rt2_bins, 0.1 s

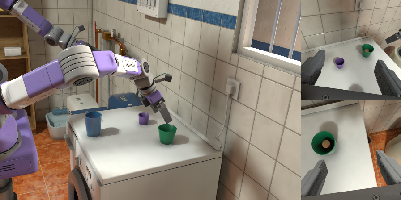R 626 -179 192, 50 0 -86, -1 -100 0, 94. L 483 170 338, 81 -41 -42, -48 -87 -9, 94. Camera 71 -1167 699, 42 83 -37, 90 -43 5

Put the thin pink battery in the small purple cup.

0 128 128 128 128 128 128 1 130 134 102 138 141 128 0
